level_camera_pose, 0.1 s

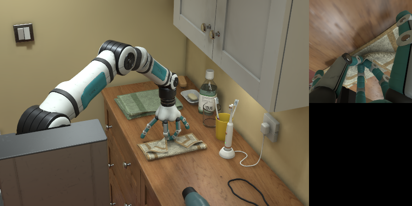R 71 1093 1610, 4 99 -12, 36 -12 -93, 5, tips 0 -4 143, 103 -34 136, 7 12 144, -7 12 144, -104 -34 136. Camera 1982, 1 50 87, 100 -1 0
R518773653504599488536488407005t500500500i500500500m500500500r500500500l500500500

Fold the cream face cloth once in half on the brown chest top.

R518773653504599489536488407000t500506495i504499497m500497498r500498498l497499497
